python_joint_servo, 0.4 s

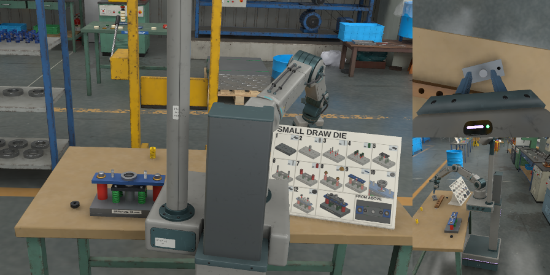R joints 27 66 13 60 4 40 -49, 753 -202 101, 31 14 -94, 41 -91 0, 43. Torso joints 615. Base. Camera -1068 -55 809, 92 13 -37, 15 -99 3
arm.servo_j([0.465, 1.157, 0.226, 1.054, 0.066, 0.706, -0.862])
arm.gripper.move(0.043)
torso.move(0.615)
base.move(0.000, 0.000, 0.000)

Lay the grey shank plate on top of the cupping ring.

arm.servo_j([0.465, 1.182, 0.224, 1.035, 0.066, 0.694, -0.861])
